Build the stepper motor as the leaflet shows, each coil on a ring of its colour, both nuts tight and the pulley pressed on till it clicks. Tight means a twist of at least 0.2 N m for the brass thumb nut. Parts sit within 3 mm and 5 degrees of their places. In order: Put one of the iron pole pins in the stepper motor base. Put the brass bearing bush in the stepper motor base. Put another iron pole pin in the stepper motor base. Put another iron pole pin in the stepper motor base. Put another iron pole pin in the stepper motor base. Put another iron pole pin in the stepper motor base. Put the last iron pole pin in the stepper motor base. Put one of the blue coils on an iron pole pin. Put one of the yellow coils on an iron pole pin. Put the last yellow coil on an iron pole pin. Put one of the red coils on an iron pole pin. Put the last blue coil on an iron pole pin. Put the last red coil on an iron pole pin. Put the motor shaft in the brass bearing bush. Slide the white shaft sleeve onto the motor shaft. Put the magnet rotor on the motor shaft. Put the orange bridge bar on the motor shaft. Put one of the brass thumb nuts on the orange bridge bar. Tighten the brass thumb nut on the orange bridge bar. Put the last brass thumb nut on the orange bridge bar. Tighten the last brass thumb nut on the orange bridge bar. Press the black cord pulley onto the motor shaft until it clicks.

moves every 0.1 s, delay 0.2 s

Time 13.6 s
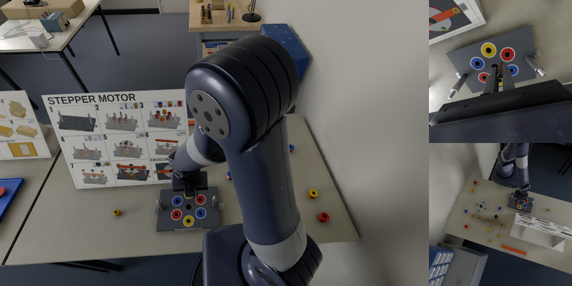C553 R477668316500600500600500505011e504534289 E497553

R482510485
R491509493500500500500
R498505498
R500502500
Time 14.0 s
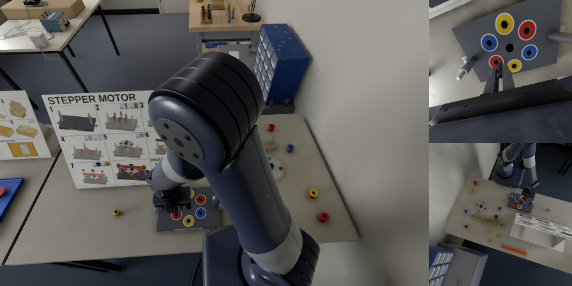C553 R467672307500600500600500505011e497537287 E497553

hold
hold
hold
R499503500
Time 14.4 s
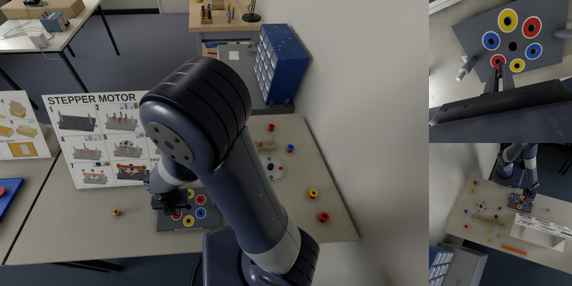C553 R466673307500600500600500505011e496537288 E497553

R497507500
R497509500
R499509500
R501509500
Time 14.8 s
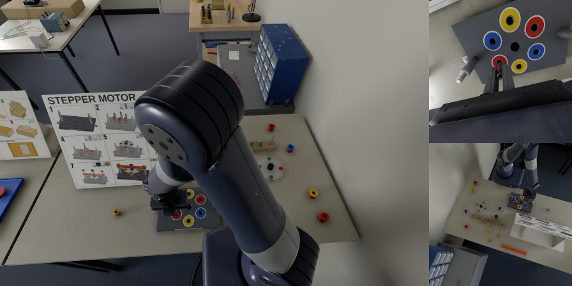C553 R465676307500600500600500505011e493539289 E497553

R501509500
R501508500
R501505500
hold
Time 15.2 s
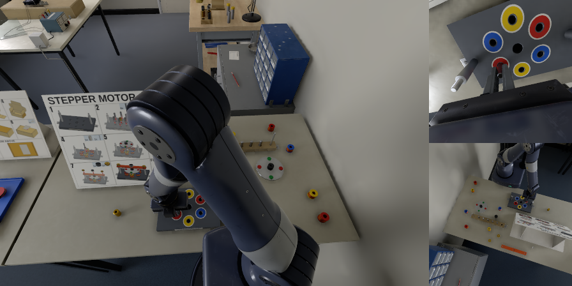C553 R465680307500600500600500505011e490542291 E497553

hold
hold
R501500499500500500510
hold
hold
